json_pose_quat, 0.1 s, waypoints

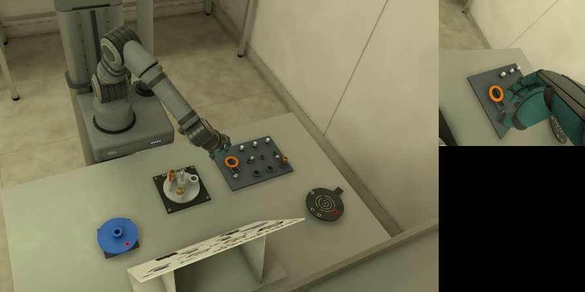R 382 252 122, 1 2 -100, -34 94 2, 26, tips 12 20 105, 21 59 105, 6 59 106. Base. Camera 1074 -185 1085, -56 36 -75, 42 90 12
{"arm": {"position": [0.382, 0.252, 0.122], "rotation": [0.006, -0.173, 0.985, 0.011], "gripper": 0.026, "thumb": [0.012, 0.020, 0.105], "index": [0.021, 0.059, 0.105], "middle": [0.006, 0.059, 0.106]}, "base": [0.000, 0.000, 0.000]}

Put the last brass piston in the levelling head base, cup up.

{"arm": {"position": [0.397, 0.336, 0.110], "rotation": [0.008, -0.139, 0.990, 0.012], "index": [0.020, 0.059, 0.105]}, "base": [0.000, -0.001, -0.001]}
